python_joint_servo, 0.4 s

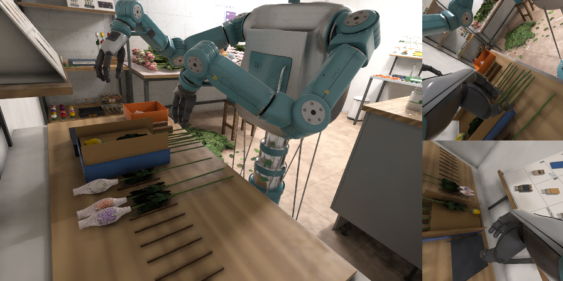R joints 65 29 -33 84 53 -85 -13, 612 -213 1057, 9 -11 -99, 76 65 0, 41, tips 15 19 124, 22 75 126, 4 75 125. L joints 52 13 -42 93 64 -87 -46, 469 7 959, 14 -1 -99, 12 99 1, 22, tips 15 -29 124, 21 -65 126, 4 -65 125. Torso joints 337. Base. Camera 767 604 1219, -51 -74 -43, -84 54 7
right.servo_j([1.134, 0.509, -0.573, 1.469, 0.931, -1.479, -0.234])
right.gripper.move(0.041)
right.move_thumb(0.015, 0.019, 0.124)
right.move_index(0.022, 0.075, 0.126)
right.move_middle(0.004, 0.075, 0.125)
left.servo_j([0.901, 0.227, -0.730, 1.631, 1.118, -1.523, -0.800])
left.gripper.move(0.022)
left.move_thumb(0.015, -0.029, 0.124)
left.move_index(0.021, -0.065, 0.126)
left.move_middle(0.004, -0.065, 0.125)
torso.move(0.337)
base.move(0.000, 0.000, 0.000)

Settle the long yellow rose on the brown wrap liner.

right.servo_j([1.132, 0.509, -0.573, 1.468, 0.931, -1.476, -0.236])
right.gripper.move(0.042)
right.move_index(0.022, 0.074, 0.126)
left.servo_j([0.925, 0.181, -0.815, 1.563, 1.105, -1.447, -0.792])
left.gripper.move(0.021)
torso.move(0.338)
